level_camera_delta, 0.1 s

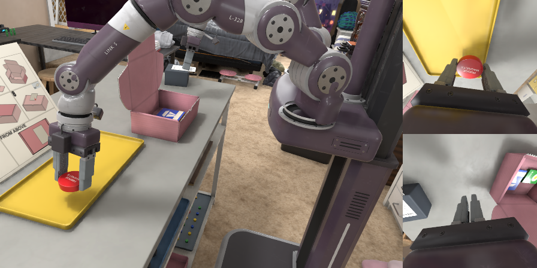R -30 338 1208, -19 97 -17, 10 -15 -98, 10. L -243 420 523, -8 98 -16, 92 1 -38, 56. Base. Camera 1283, 5 47 88, 100 -10 0

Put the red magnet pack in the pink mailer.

R500500500500500500500 L514481535500514499495 B500500500
